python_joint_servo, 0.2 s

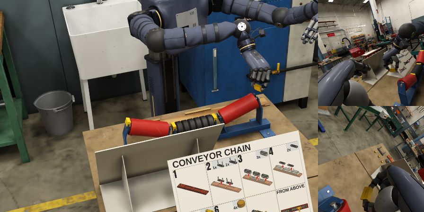R joints 100 25 -92 82 61 -79 57, 669 -109 238, 4 -15 -99, 100 0 4, 15, tips 14 26 124, 15 67 125, 6 45 63, -10 43 56, -22 42 51. L joints 75 29 -30 55 107 -83 -32, 655 161 336, -9 -62 -78, -50 71 -50, 96, tips 15 12 123, 21 -106 124, 4 -106 125, -13 -107 122, -28 -104 102. Torso joints 709. Camera 1650 -1204 1079, -71 47 -53, 58 81 -7
right.servo_j([1.752, 0.433, -1.599, 1.432, 1.072, -1.378, 0.995])
right.gripper.move(0.015)
right.move_thumb(0.014, 0.026, 0.124)
right.move_index(0.015, 0.067, 0.125)
right.move_middle(0.006, 0.045, 0.063)
right.move_ring(-0.010, 0.043, 0.056)
right.move_little(-0.022, 0.042, 0.051)
left.servo_j([1.302, 0.501, -0.526, 0.964, 1.871, -1.456, -0.558])
left.gripper.move(0.096)
left.move_thumb(0.015, 0.012, 0.123)
left.move_index(0.021, -0.106, 0.124)
left.move_middle(0.004, -0.106, 0.125)
left.move_ring(-0.013, -0.107, 0.122)
left.move_little(-0.028, -0.104, 0.102)
torso.move(0.709)

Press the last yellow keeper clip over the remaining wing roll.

right.servo_j([1.762, 0.404, -1.609, 1.436, 1.081, -1.452, 1.125])
right.gripper.move(0.000)
right.move_thumb(0.016, 0.042, 0.119)
right.move_index(0.017, 0.052, 0.121)
right.move_ring(-0.011, 0.043, 0.056)
right.move_little(-0.021, 0.042, 0.051)
left.servo_j([1.294, 0.503, -0.525, 0.970, 1.872, -1.453, -0.561])
torso.move(0.712)
